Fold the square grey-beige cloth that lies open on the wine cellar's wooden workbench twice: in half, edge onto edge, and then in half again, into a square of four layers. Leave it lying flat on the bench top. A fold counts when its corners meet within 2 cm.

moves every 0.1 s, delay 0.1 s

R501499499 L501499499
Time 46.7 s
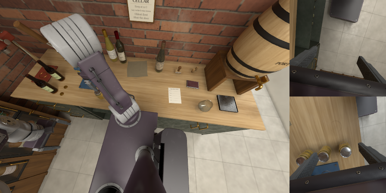C565 R420642342500600500487500401110e457539304 L384647259500600500487500401110e428551222

R504499501500502500500
R509499506501506501500
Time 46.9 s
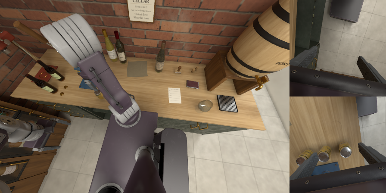C565 R420642342500600500487500401110e457539304 L384647259500600500487500401110e428551222

R516499512501511501500
R523499516502516501500
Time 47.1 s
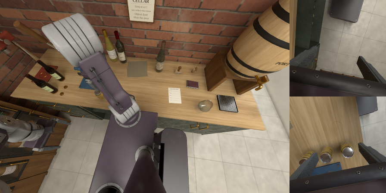C565 R422642344499600500481500402110e458539304 L384647259500600500487500401110e428551222

R526499519502518501500
R527499520502519501500
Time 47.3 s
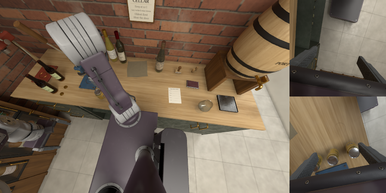C565 R427642348499600501469501405110e460539305 L384647259500600500487500401110e428551222

R527499521502519501500
R527499521503518501500
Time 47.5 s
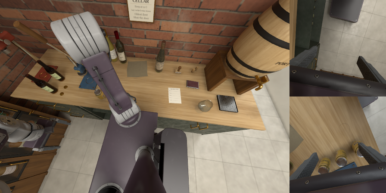C565 R433642353498600502456501410110e462539306 L384647259500600500487500401110e428551222

R527499521503518501500
R527499521502519501500
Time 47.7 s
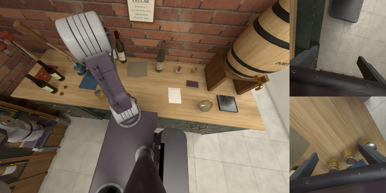C565 R438642357497600504445502417110e464539307 L384647259500600500487500401110e428551222

R526499521502519501500
R526499521503519501500
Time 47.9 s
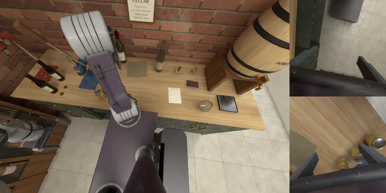C565 R444642362496600506434502425110e466539308 L384647259500600500487500401110e428551222

R527499521503519501500
R527499521502519501500
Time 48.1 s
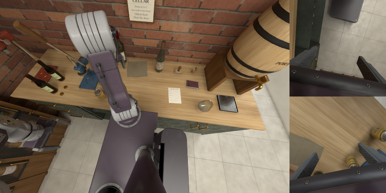C565 R449642367496600508424502435110e467539310 L384647259500600500487500401110e428551222

R527499521502518501500
R526500521502518501500
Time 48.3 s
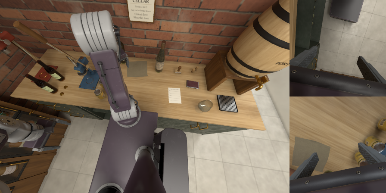C565 R454642371496599509416501446110e469540312 L384647259500600500487500401110e428551222

R526500521502519500500
R526499521502519500500
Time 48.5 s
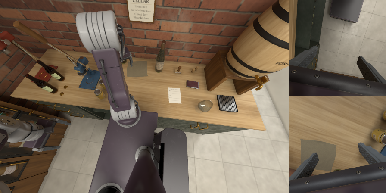C565 R460642376496599511409501458110e470541314 L384647259500600500487500401110e428551222

R526499521503519501500
R526500520503518501500
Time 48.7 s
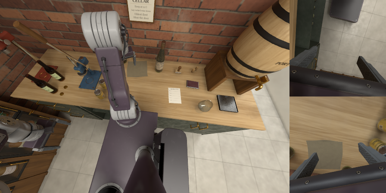C565 R465642381497599512404501471110e472542317 L384647259500600500487500401110e428551222

R523499517502516501500
R519499514502513501500
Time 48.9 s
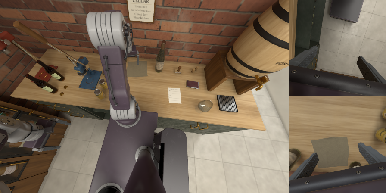C565 R471642385498599514401500484110e473543319 L384647259500600500487500401110e428551222

R512499509502509500500
R505499504
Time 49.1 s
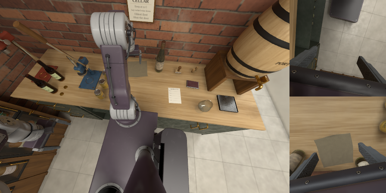C565 R474642388498599515400499493110e475544321 L384647259500600500487500401110e428551222

R501499500
hold
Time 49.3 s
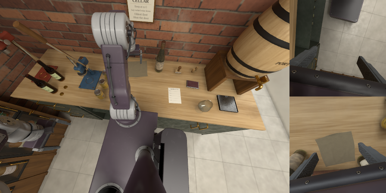C565 R475642389499599516400500495110e475544322 L384647259500600500487500401110e428551222

hold
hold
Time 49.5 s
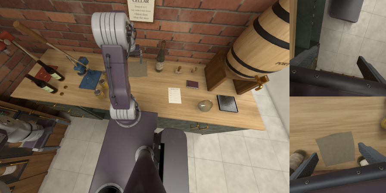C565 R475642389499599516400500495110e475544322 L384647259500600500487500401110e428551222

hold
R500499498
R500498498
R500498498
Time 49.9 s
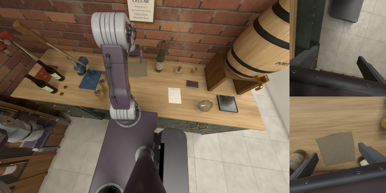C565 R475642389499599516400500495110e475544321 L384647259500600500487500401110e428551222

hold
hold
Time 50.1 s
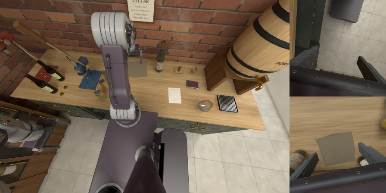C565 R475642389499599516400500495110e475544321 L384647259500600500487500401110e428551222

R502501500499500500481
R509508506
R517515513498500500460
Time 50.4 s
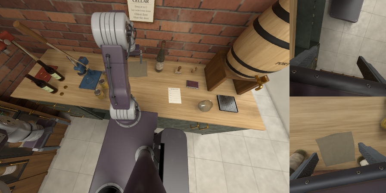C565 R475642389499599515400500495110e475544322 L384647259500600500487500401110e428551222

R524522520497500500473
R528527523496501500467
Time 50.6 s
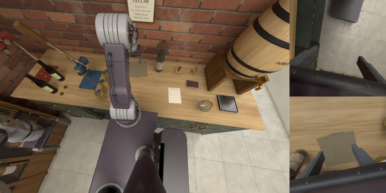C565 R478645392499599514400500495070e477547326 L384647259500600500487500401110e428551222

R530529524496501499500
R529530524496500499491 L500500498
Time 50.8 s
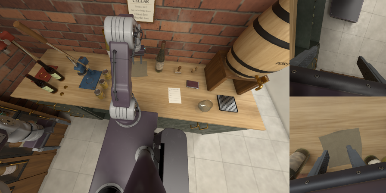C565 R484651396499599510400499495037e479553333 L384647259500600500487500401110e428551222

R528530524497500499500
R526531524497500499500
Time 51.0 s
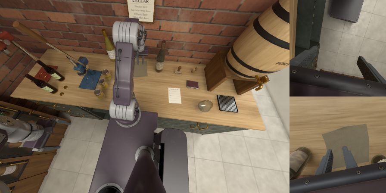C565 R490658402499600507400500495028e483561340 L384647259500600500487500401110e428551221

R524531523497500499500
R520530521497501500500
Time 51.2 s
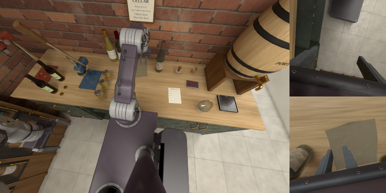C565 R495664407499600504400500495028e486570347 L384647259500600500487500401110e428551222

R513526516
R507520511499500499500
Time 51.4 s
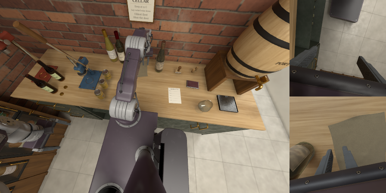C565 R500671411499600500400499496028e488582352 L384647258500600500487500401110e428551221

R503510506
hold
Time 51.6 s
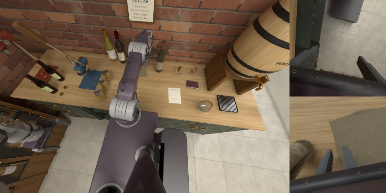C565 R501676414499600499400499496028e489590354 L384647258500600500487500401110e428551221

hold
hold
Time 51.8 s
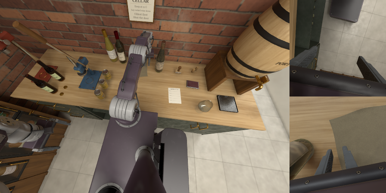C565 R502677415500600499400500496028e489593354 L384647258500600500487500401110e428551221

hold
R501510501501500500500
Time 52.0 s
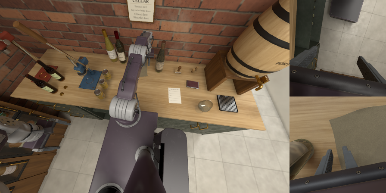C565 R502676415500600499400500496028e489593354 L384647258500600500487500401110e428551222

R501522502502500500500
R501528502502500500500
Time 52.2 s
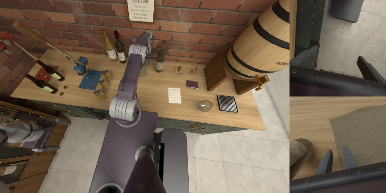C565 R502678415500600500400500496028e489594355 L384647259500600500487500401110e428551222

R501526501502500500500
R500518500
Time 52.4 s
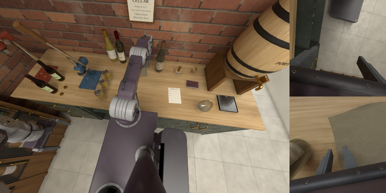C565 R502684416500600501400500495028e489597355 L384647258500600500487500401110e428551221

R500510499
R500505499
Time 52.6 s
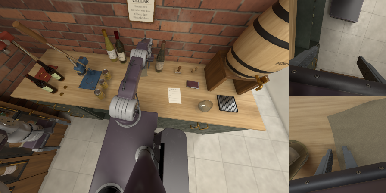C565 R502689416500600502400500495028e490600355 L384647258500600500487500401110e428551221

R500503499501500500493
R499501499
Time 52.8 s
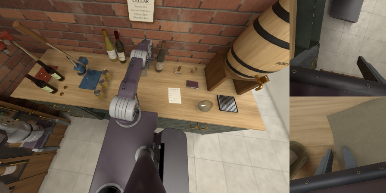C565 R502690416500600502400500495028e490602355 L384647258500600500487500401110e428551221

R498501498500500500485
R498501499
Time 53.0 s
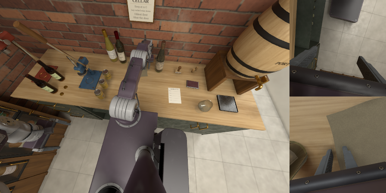C565 R502690417500600503400500495022e490601356 L384647259500600500487500401110e428551222

R498501499500500500493
R498501498500500500494
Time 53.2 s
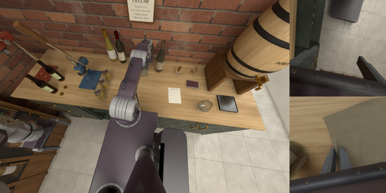C565 R502690417500600502400500495013e490601356 L384647259500600500487500401110e428551222

R498501498500500500495
R497501498
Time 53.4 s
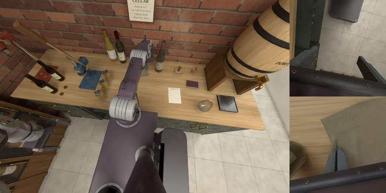C565 R501690417500600502400500495003e489601356 L384647259500600500487500401110e428551222

hold
hold
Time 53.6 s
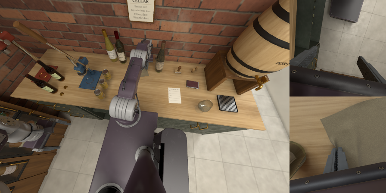C565 R501690417500600502400500496003e489601356 L384647259500600500487500401110e428551222

hold
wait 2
R497495498500500492500
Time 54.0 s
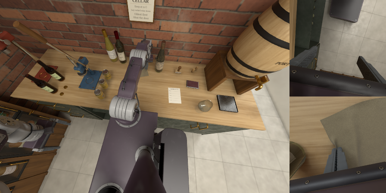C565 R501690417500600502400500496002e489601356 L384647259500600500487500401110e428551222

R494488498500500484500
R490484498501500481500
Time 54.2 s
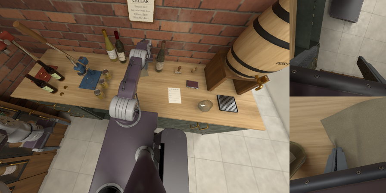C565 R500690416503600502400504496002e487599356 L384647259500600500487500401110e427551222

R488484498501500481500
R484487498501500480500
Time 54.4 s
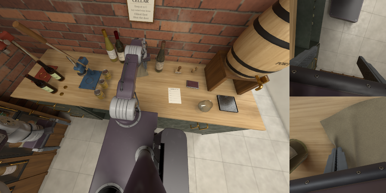C565 R499687416517599503402517496002e482593355 L384647258500600500487500401110e428551221

R480490498501501480500
R477494498501501480500
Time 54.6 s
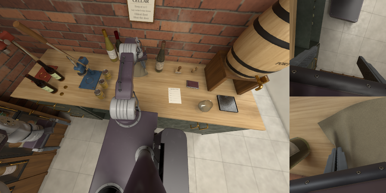C565 R496684416531595504405531496002e475591356 L384647258500600500487500401110e428551222

R476496498501500482500
R484497498501500488500
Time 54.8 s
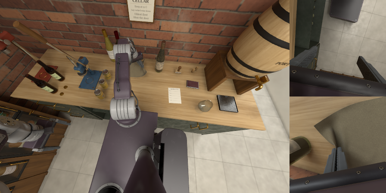C565 R491683416544590504410544497002e467593356 L384647259500600500487500401110e428551222

hold
hold
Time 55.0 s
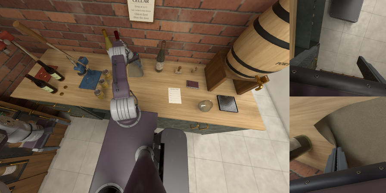C565 R487682416553585505415553497002e462596355 L384647258500600500487500401110e428551221

hold
L501499499
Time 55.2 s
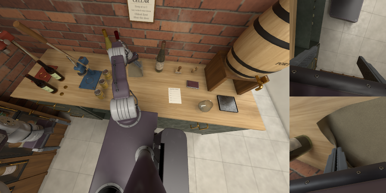C565 R487682415553584505416553497002e462597355 L384647258500600500487500401110e428551221

hold
hold
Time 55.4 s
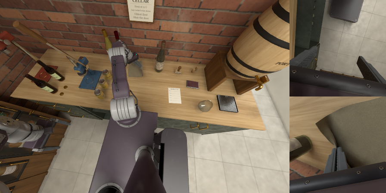C565 R487682415553585505415553497002e461597355 L384647259500600500487500401110e428551222

R494499499499500496500
R485500498499500490500
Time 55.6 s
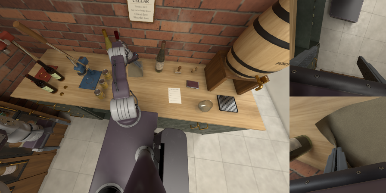C565 R487682415553585505415553497002e462597355 L384647259500600500487500401110e428551221

R478501497501499485500
R473500497504497484500
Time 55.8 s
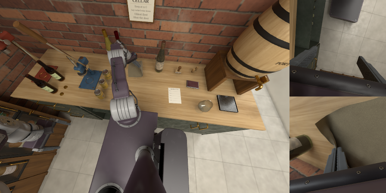C565 R484682416558581504419558497002e458602355 L384647259500600500487500401110e428551222

R471500496505496489500
R471501496505495495500
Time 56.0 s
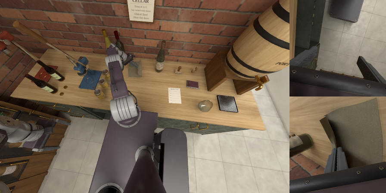C565 R478683415567574507426567497002e452610353 L384647259500600500487500401110e428551221

R473503497504496499500
R474504497503497501500
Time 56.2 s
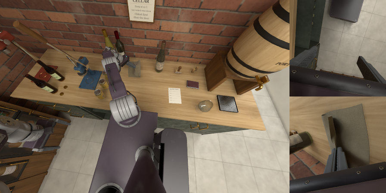C565 R472683415570571512429570497002e448610352 L384647259500600500487500401110e428551221

R478505497503497501500
R482506498503497501500
